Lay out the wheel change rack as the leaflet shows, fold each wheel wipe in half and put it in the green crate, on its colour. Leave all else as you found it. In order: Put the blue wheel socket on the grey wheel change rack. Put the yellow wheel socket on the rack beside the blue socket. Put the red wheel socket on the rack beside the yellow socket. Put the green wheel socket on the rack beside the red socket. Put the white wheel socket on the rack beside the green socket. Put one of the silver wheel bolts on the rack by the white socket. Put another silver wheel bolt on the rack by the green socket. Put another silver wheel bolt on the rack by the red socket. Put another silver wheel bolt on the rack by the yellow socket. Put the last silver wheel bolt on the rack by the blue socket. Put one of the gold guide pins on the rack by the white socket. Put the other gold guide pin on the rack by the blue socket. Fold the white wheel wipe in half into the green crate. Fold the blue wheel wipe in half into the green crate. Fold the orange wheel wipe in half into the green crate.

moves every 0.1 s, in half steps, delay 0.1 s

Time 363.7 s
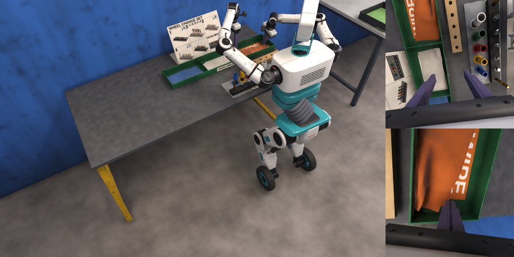C549 R609855772486595527457470585002e687785723 L541807705500600501545501411080e523760635

R499506498
hold
R500502500
hold
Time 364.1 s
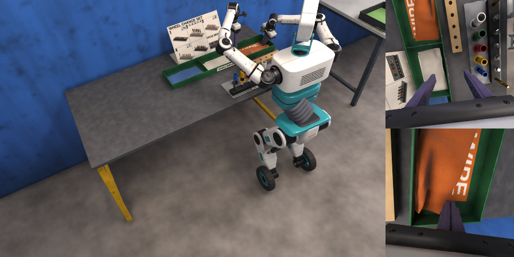C549 R609856771486595527457470585002e687785723 L541807705500600501545501411080e523760635

R499502503
R496502506
R496502509
R495502512
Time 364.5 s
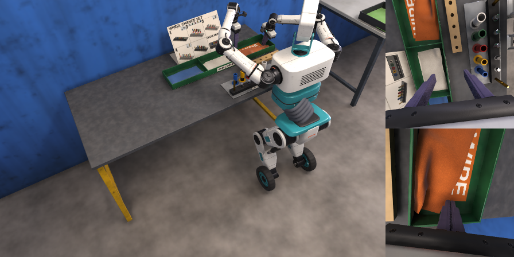C549 R608856772486595527457470585002e686785723 L541807705500600501545501411080e523760635

R496500513
R493498513
R491498513
R492498515
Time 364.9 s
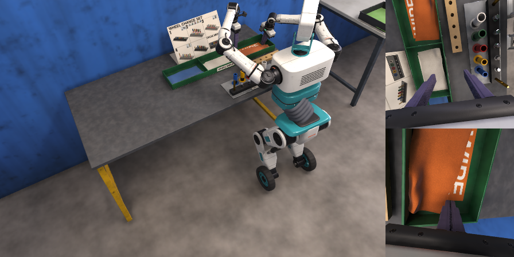C549 R607856774487595527457470585002e683786723 L541807705500600501545501411080e523760635

R494498514
R493500513
R492502515
R492502515
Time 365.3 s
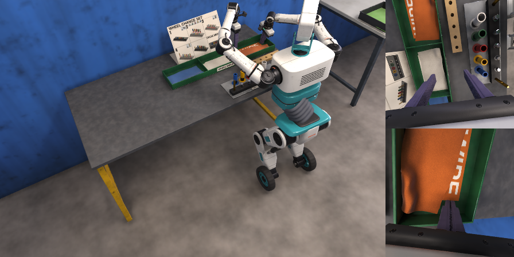C549 R606856777487595527457470585002e680787723 L541807705500600501545501411080e523760635

R493502513
R493502513
R493502513
R495502512
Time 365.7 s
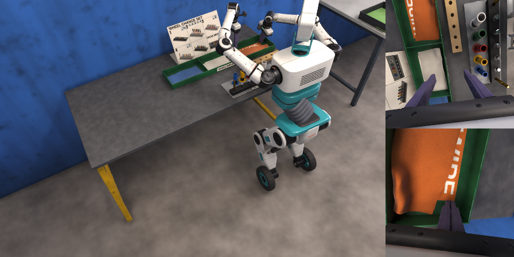C549 R604856780487595527457470585002e677788722 L541807705500600501545501411080e523760635

R496500511
R496500509
hold
R499502503
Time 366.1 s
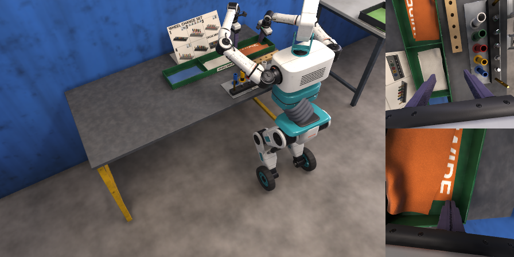C549 R603857783486595527457470585002e674788722 L541807705500600501545501411080e523760635

hold
hold
hold
R501494497
R503486492
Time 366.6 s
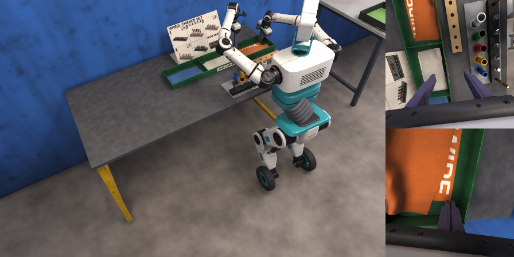C549 R603857783486595527457470585002e673788722 L541807705500600501545501411080e523760635

R505478488503500501500
R507476483
R512484476
R518490469
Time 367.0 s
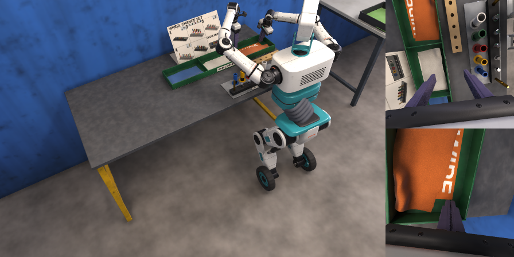C549 R604852780486595528457468585002e677786722 L541807705500600501545501411080e523760635

R519496468
R517500467
R514506470
R511510474
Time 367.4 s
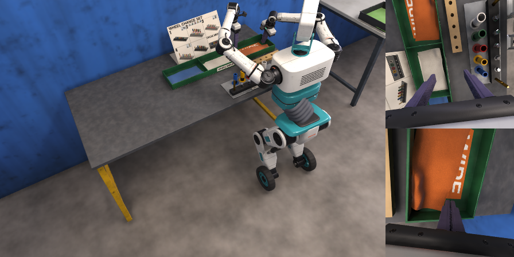C549 R608852773486595528457468585002e685784723 L541807705500600501545501411080e523760635

R507516483
R503518492
R501514497
R502510499
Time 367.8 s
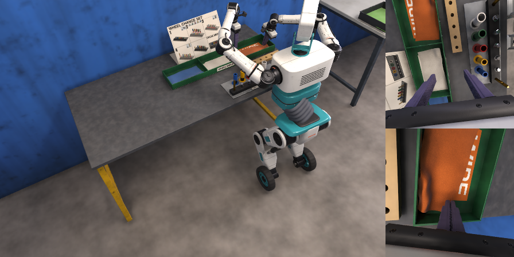C549 R609855770486595528457469585002e688785723 L541807705500600501545501411080e523760635

hold
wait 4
R500502500
hold
R500504500
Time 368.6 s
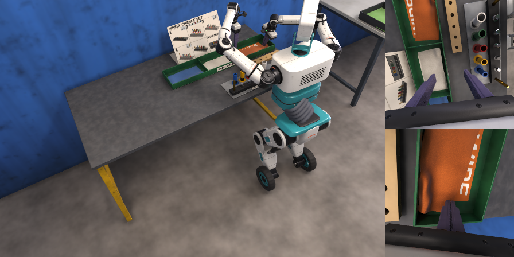C549 R609856769486595528457469585002e689785723 L541807705500600501545501411080e523760635

R501504497
R502504495
R504504491
R507504487
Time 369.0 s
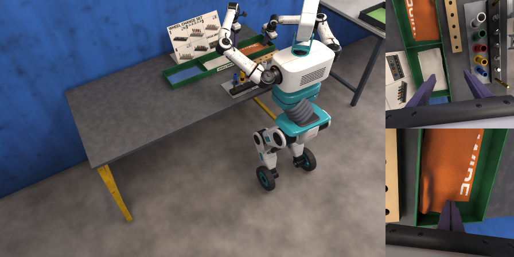C549 R610856769486595528457468585002e689785723 L541807705500600501545501411080e523760635

R508506485
R509506487
R509506487
R508508485
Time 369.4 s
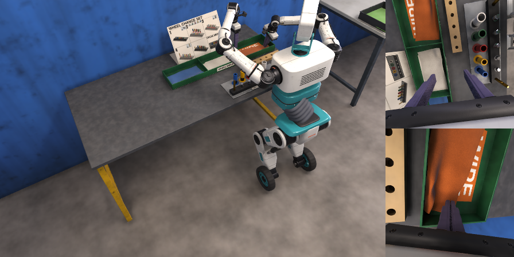C549 R611856766486595529457468585002e691785723 L541807705500600501545501411080e523760635

R508508485
R508508485
R507508487
R506510490
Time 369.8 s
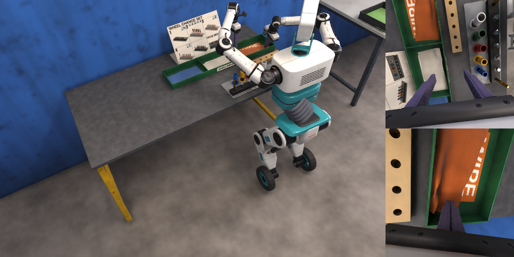C549 R612856764486595529457468584001e693785723 L541807705500600501545501411080e523760635

hold
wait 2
R503508496
R503504496
R501498497496500497500
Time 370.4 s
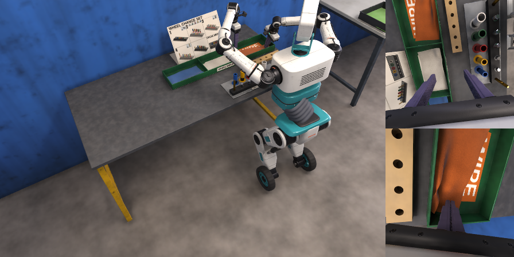C549 R612856763486595529457468585001e694785723 L541807705500600501545501411080e523760635

R498490501496498497500
R493484508
R490488521
R488498529
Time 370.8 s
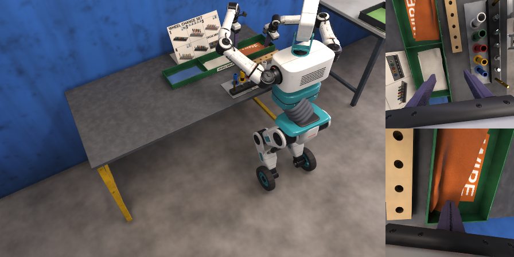C549 R612854764487595527456470585002e693784723 L541807705500600501545501411080e523760635

R488506524
R489510519500500500500
R494514510
R499516503
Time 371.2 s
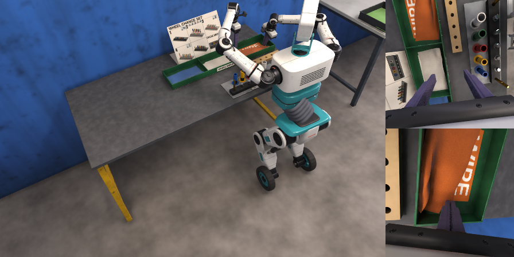C549 R609856769487596526456470585002e688785723 L541807705500600501545501411080e523760635

R502512499
R502512499
R502514499
hold
hold
